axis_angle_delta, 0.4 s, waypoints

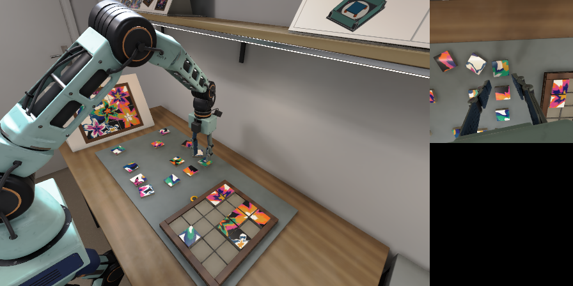R 581 63 77, 0 0 -100, 24 -97 0, 58. Base. Camera 127 -456 598, 59 58 -56, 73 -69 6

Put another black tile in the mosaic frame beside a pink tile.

position: 4.5 14.9 -1.2; rotation: 0.02 -0.02 1.00 6.9
